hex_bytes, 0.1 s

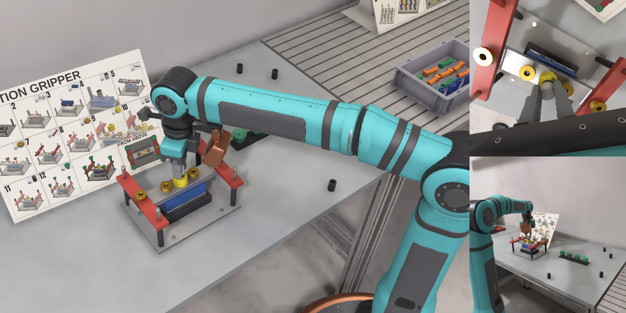R -87 897 831, 0 100 0, 23 0 97, 21. Base. Camera 1031, 3 72 70, 100 -4 0

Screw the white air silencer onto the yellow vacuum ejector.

800800800800800800AD5800800800
